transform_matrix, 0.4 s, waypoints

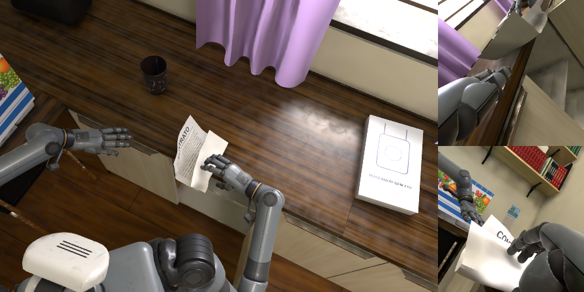R 332 -374 786, 54 51 -68, 61 33 73, 79, tips 17 -1 124, 28 94 125, 6 95 125, -17 94 121. L 541 -44 775, 9 -21 -97, 9 98 -20, 28, tips 58 -103 74, 33 -142 96, 6 -153 101, -22 -144 97. Camera -48 -201 1883, 39 -19 -90, -33 -94 5
right matrix: -0.586 0.607 0.536 0.332 0.799 0.326 0.505 -0.374 0.132 0.725 -0.676 0.786; gripper: 0.079; thumb: 0.017 -0.001 0.124; index: 0.028 0.094 0.125; middle: 0.006 0.095 0.125; ring: -0.017 0.094 0.121
left matrix: -0.992 0.091 0.091 0.541 0.070 0.975 -0.210 -0.044 -0.108 -0.202 -0.973 0.775; gripper: 0.028; thumb: 0.058 -0.103 0.074; index: 0.033 -0.142 0.096; middle: 0.006 -0.153 0.101; ring: -0.022 -0.144 0.097

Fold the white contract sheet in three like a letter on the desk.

right matrix: -0.585 0.607 0.539 0.348 0.801 0.326 0.503 -0.362 0.130 0.725 -0.676 0.770; gripper: 0.068; thumb: 0.017 0.005 0.124; index: 0.028 0.089 0.125; middle: 0.006 0.092 0.125; ring: -0.016 0.089 0.121
left matrix: -0.992 0.091 0.091 0.541 0.070 0.975 -0.210 -0.045 -0.108 -0.202 -0.973 0.775; thumb: 0.058 -0.103 0.073; middle: 0.006 -0.153 0.102
